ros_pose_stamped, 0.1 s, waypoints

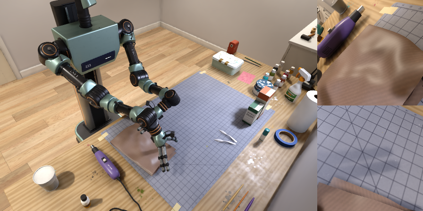R 797 -60 54, 62 15 -77, 44 -88 19, 126, tips 0 -99 128, 12 99 131, -12 99 131. L 560 -59 60, -16 -86 -48, -64 46 -61, 126, tips 0 74 145, 12 -73 146, -12 -73 147. Camera 1114 -515 916, -49 52 -70, 70 71 4
right_pose: {position: {x: 0.7967, y: -0.0600, z: 0.0538}, orientation: {x: 0.908, y: 0.245, z: 0.340, w: 0.011}}
right_gripper: {position: 0.1261}
right_thumb: {thumb_x: 0.0000, thumb_y: -0.0993, thumb_z: 0.1280}
right_index: {index_x: 0.0115, index_y: 0.0986, index_z: 0.1311}
right_middle: {middle_x: -0.0115, middle_y: 0.0988, middle_z: 0.1313}
left_pose: {position: {x: 0.5600, y: -0.0595, z: 0.0599}, orientation: {x: 0.262, y: -0.820, z: 0.449, w: 0.239}}
left_gripper: {position: 0.1261}
left_thumb: {thumb_x: 0.0000, thumb_y: 0.0740, thumb_z: 0.1455}
left_index: {index_x: 0.0115, index_y: -0.0732, index_z: 0.1462}
left_middle: {middle_x: -0.0115, middle_y: -0.0728, middle_z: 0.1466}

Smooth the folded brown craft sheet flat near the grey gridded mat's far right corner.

right_pose: {position: {x: 0.7966, y: -0.0592, z: 0.0538}, orientation: {x: 0.909, y: 0.243, z: 0.340, w: 0.009}}
right_thumb: {thumb_x: 0.0000, thumb_y: -0.1019, thumb_z: 0.1256}
right_index: {index_x: 0.0115, index_y: 0.1016, index_z: 0.1285}
right_middle: {middle_x: -0.0115, middle_y: 0.1019, middle_z: 0.1284}
left_pose: {position: {x: 0.5600, y: -0.0588, z: 0.0591}, orientation: {x: 0.267, y: -0.819, z: 0.447, w: 0.241}}
left_thumb: {thumb_x: 0.0000, thumb_y: 0.0763, thumb_z: 0.1452}
left_index: {index_x: 0.0115, index_y: -0.0731, index_z: 0.1463}
left_middle: {middle_x: -0.0115, middle_y: -0.0728, middle_z: 0.1467}
